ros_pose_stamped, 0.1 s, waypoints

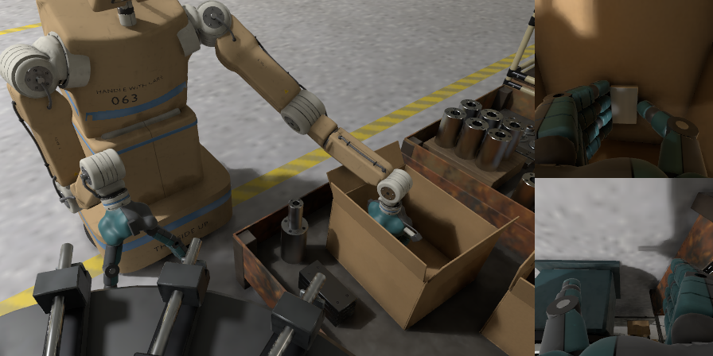R 551 -202 369, 47 0 -88, 0 100 0, 156, tips 0 -96 181, 43 93 184, 14 93 184, -14 93 184, -43 93 184. L 737 456 163, 0 6 -100, 0 -100 -6, 48, tips 0 39 180, 43 -35 184, 14 -35 184, -14 -35 184, -43 -35 184. Camera 1175 -322 1167, -60 45 -66, 60 80 0
right_pose: {position: {x: 0.5513, y: -0.2022, z: 0.3689}, orientation: {x: -0.002, y: 0.971, z: 0.000, w: 0.240}}
right_gripper: {position: 0.1564}
right_thumb: {thumb_x: 0.0000, thumb_y: -0.0958, thumb_z: 0.1806}
right_index: {index_x: 0.0427, index_y: 0.0929, index_z: 0.1837}
right_middle: {middle_x: 0.0142, middle_y: 0.0929, middle_z: 0.1837}
right_ring: {ring_x: -0.0142, ring_y: 0.0929, ring_z: 0.1837}
right_little: {little_x: -0.0427, little_y: 0.0929, little_z: 0.1837}
left_pose: {position: {x: 0.7374, y: 0.4557, z: 0.1634}, orientation: {x: -1.000, y: 0.002, z: -0.001, w: 0.031}}
left_gripper: {position: 0.0481}
left_thumb: {thumb_x: 0.0000, thumb_y: 0.0386, thumb_z: 0.1803}
left_index: {index_x: 0.0427, index_y: -0.0352, index_z: 0.1838}
left_middle: {middle_x: 0.0142, middle_y: -0.0352, middle_z: 0.1838}
left_ring: {ring_x: -0.0142, ring_y: -0.0353, ring_z: 0.1838}
left_little: {little_x: -0.0427, little_y: -0.0352, little_z: 0.1838}

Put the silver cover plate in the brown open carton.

right_pose: {position: {x: 0.5504, y: -0.2027, z: 0.3690}, orientation: {x: 0.001, y: 0.972, z: 0.004, w: 0.234}}
left_pose: {position: {x: 0.7376, y: 0.4554, z: 0.1674}, orientation: {x: -0.999, y: 0.002, z: -0.008, w: 0.032}}
left_gripper: {position: 0.0550}
left_thumb: {thumb_x: 0.0000, thumb_y: 0.0441, thumb_z: 0.1803}
left_index: {index_x: 0.0427, index_y: -0.0402, index_z: 0.1838}
left_middle: {middle_x: 0.0142, middle_y: -0.0402, middle_z: 0.1838}
left_ring: {ring_x: -0.0142, ring_y: -0.0402, ring_z: 0.1838}
left_little: {little_x: -0.0427, little_y: -0.0402, little_z: 0.1838}
